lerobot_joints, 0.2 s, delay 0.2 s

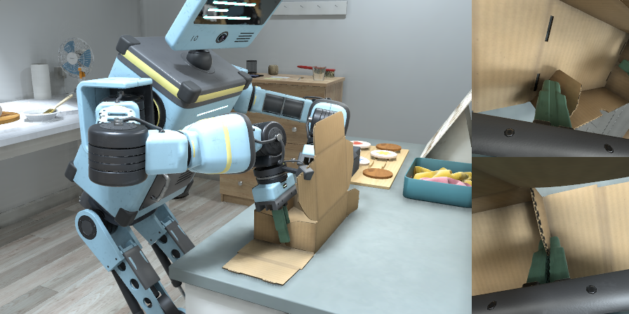R joints 122 57 -94 125 74 -82 71, 479 -244 28, 26 -1 -96, -3 -100 0, 2. L joints 107 29 -80 109 -92 63 -105, 456 -25 37, -2 -58 -82, -2 -82 58, 0. Torso joints 352. Base. Camera 780 -1100 447, -42 87 -27, 90 44 1
{"right_j1.pos": 122.3, "right_j2.pos": 57.1, "right_j3.pos": -94.5, "right_j4.pos": 124.7, "right_j5.pos": 74.3, "right_j6.pos": -81.6, "right_j7.pos": 70.9, "right_grip.pos": 2, "left_j1.pos": 106.6, "left_j2.pos": 29.0, "left_j3.pos": -79.5, "left_j4.pos": 109.4, "left_j5.pos": -92.1, "left_j6.pos": 63.1, "left_j7.pos": -104.6, "left_grip.pos": 0, "t1.pos": 352.0, "forward.pos": 0.0, "left.pos": 0.0, "turn_left.pos": 0.0}

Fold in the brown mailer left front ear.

{"right_j1.pos": 121.9, "right_j2.pos": 57.0, "right_j3.pos": -94.7, "right_j4.pos": 124.2, "right_j5.pos": 74.7, "right_j6.pos": -81.3, "right_j7.pos": 70.2, "right_grip.pos": 0, "left_j1.pos": 106.7, "left_j2.pos": 26.3, "left_j3.pos": -80.2, "left_j4.pos": 109.8, "left_j5.pos": -94.3, "left_j6.pos": 62.8, "left_j7.pos": -101.0, "left_grip.pos": 0, "t1.pos": 351.8, "forward.pos": 0.0, "left.pos": 0.0, "turn_left.pos": 0.0}
